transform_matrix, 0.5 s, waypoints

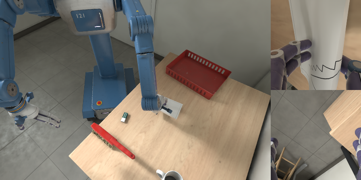R 670 -225 198, 2 0 -100, 0 100 0, 126, tips 0 -75 146, 12 74 147, -12 74 147. L 550 351 34, -40 40 -82, 59 -58 -57, 14, tips 0 16 145, 12 -15 147, -12 -15 147. Camera 997 153 799, -60 6 -80, 13 99 -2
right matrix: -1.000 0.000 0.024 0.670 0.000 1.000 0.001 -0.225 -0.024 0.001 -1.000 0.198; gripper: 0.126; thumb: 0.000 -0.075 0.146; index: 0.012 0.074 0.147; middle: -0.012 0.074 0.147
left matrix: 0.703 0.587 -0.401 0.550 0.711 -0.578 0.401 0.351 0.004 -0.567 -0.824 0.034; gripper: 0.014; thumb: 0.000 0.016 0.145; index: 0.012 -0.015 0.147; middle: -0.012 -0.015 0.147

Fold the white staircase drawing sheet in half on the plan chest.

right matrix: -1.000 0.000 0.023 0.671 0.000 1.000 0.000 -0.225 -0.023 0.000 -1.000 0.198
left matrix: 0.704 0.682 -0.198 0.556 0.710 -0.676 0.196 0.345 0.000 -0.278 -0.960 0.020; gripper: 0.015; index: 0.012 -0.015 0.146
